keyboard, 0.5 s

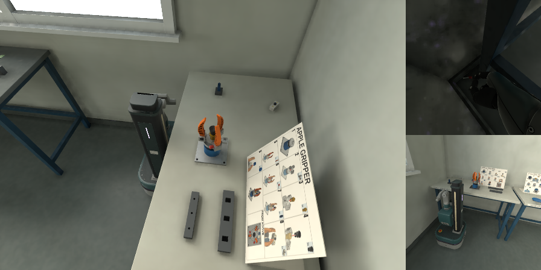R 440 1494 1171, 29 77 56, 33 47 -82, 0, tips 33 78 95, 29 110 121, 5 40 64, -10 38 59, -22 38 54. Base. Camera 1653, -1 79 61, 100 1 0

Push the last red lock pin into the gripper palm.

> d17 f31 s4 i1 e2 j1
